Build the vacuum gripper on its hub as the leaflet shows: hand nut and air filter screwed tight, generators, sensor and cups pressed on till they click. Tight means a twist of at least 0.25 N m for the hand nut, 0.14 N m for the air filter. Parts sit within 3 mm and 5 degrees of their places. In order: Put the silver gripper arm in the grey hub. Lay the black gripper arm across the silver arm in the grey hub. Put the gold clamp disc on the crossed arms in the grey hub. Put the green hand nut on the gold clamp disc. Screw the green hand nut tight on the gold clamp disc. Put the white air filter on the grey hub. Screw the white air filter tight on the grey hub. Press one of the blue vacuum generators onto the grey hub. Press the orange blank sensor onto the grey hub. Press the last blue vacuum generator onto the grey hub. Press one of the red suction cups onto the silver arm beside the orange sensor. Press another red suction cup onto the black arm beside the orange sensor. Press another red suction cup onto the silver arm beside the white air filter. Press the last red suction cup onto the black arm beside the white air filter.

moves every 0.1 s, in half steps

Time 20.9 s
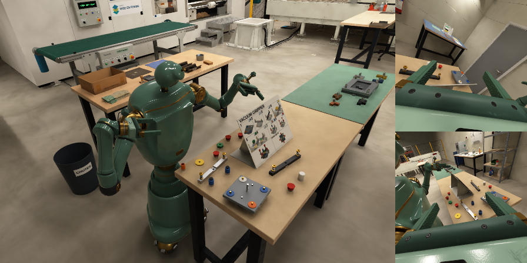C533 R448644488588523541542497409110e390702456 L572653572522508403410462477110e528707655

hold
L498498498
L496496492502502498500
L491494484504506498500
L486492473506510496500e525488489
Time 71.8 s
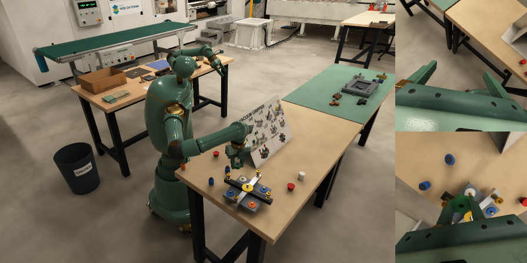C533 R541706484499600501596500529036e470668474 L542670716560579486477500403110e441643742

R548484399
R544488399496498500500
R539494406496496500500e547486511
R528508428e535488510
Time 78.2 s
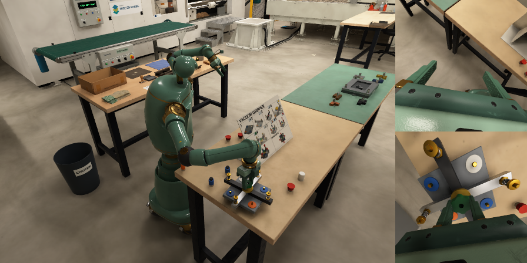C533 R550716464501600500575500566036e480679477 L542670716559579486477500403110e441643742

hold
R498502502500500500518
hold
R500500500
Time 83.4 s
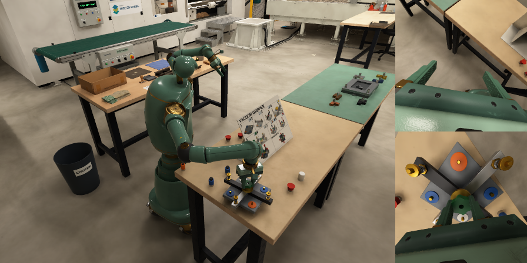C533 R550716464499600502402499482036e480673477 L541670716559579486477500403110e441643742

R500498502500616502500
R500498502500614502500
R500498502500614502500
R500498502500616502500e500500500
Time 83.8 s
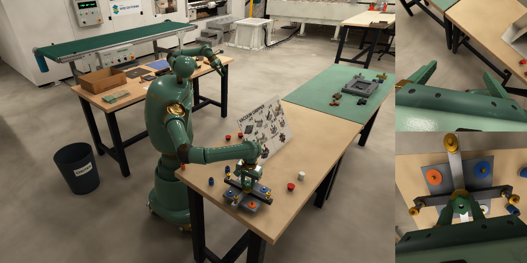C533 R549716464500600502422499563036e479675477 L541670716560579486477500403110e441643742

R500498502500616502500
R500498500502614502500
R500498500502614502500
R502498500500616502500
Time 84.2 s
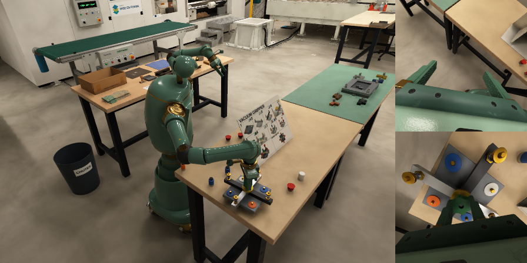C533 R549717464501600501496499600036e479676477 L541670716559579486477500403110e441643742

R502498502500616500500
R502498500500616500500
R502498500500604500500
R502498500500564500500
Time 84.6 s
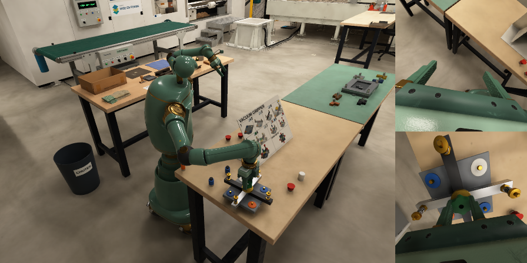C533 R549717465500600500568500573036e480678477 L542670716559579486477500403110e441643742

hold
hold
R500498498500500500518
hold
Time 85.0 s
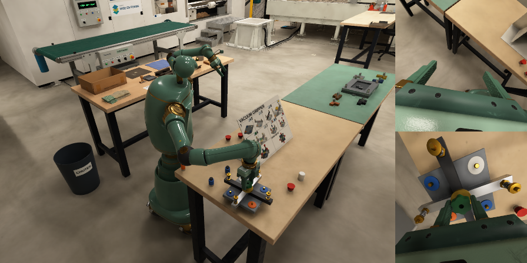C533 R549717464500600500571500570054e480678477 L542670716559579486477500403110e441643742

hold
hold
hold
R500500502500470500500
R500500502500422500500
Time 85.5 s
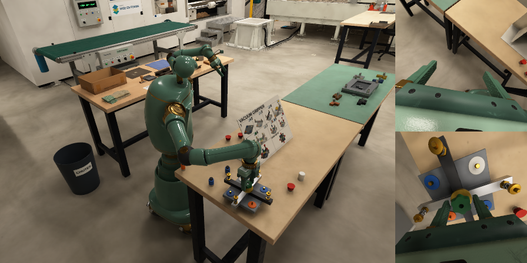C533 R550717465500600500565500576054e480678477 L542670716559579486477500403110e441643742

R498500500500392498500
R498500498502384498500
R498500498500384500500
R500498500500384500500
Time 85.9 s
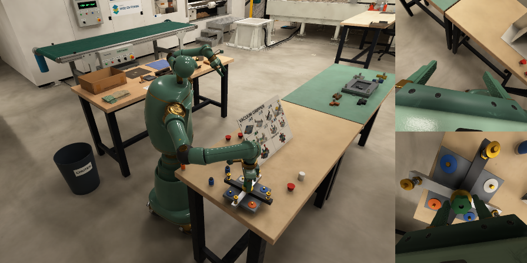C533 R549717464500600502487498599054e479676477 L542670716559579486477500403110e441643742

R500498500500382500500
R500498498500384498500
R500500500500384498500
R500500500500384500500
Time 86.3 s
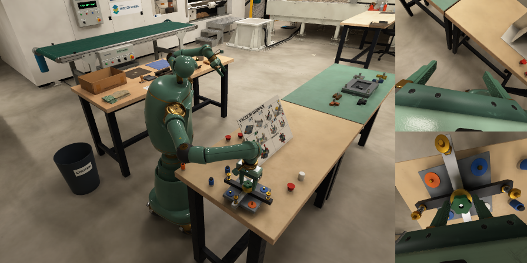C533 R550717464500600502416498554054e479674476 L542670716559579486477500403110e441643742

R500498500500384500500
R500498500500384498500
R500498500500384498500
R500500500500384500500
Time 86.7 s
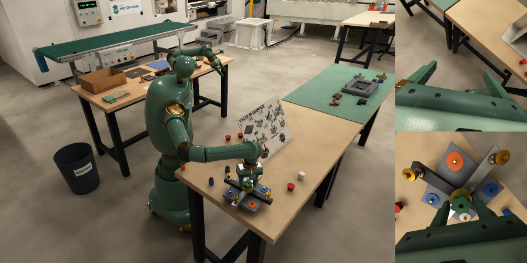C533 R550717464498600502405499470054e480672477 L542670716559579486477500403110e441643742

R502500500500384500500
R500498502500382498500
R500498502502384498500
R498498500502384500500
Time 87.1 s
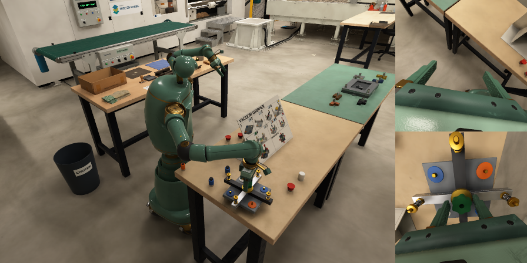C533 R550717465498600501462500408054e480671477 L542670716559579486477500403110e441643742

R500500500500384500500
R500500502500384498500
R498498502500384498500
R498498500500382498500
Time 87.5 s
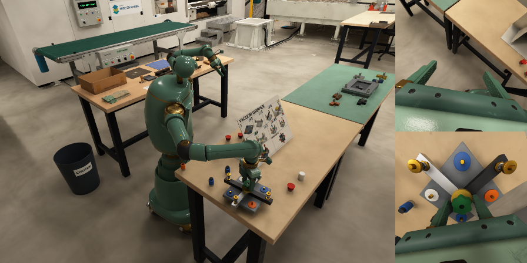C533 R550717465498600500546501411054e479669476 L542670716559579486477500403110e441643742

R498500500500384500500
R498500500500386500500
R500498500500414500500
R500498500500460500500
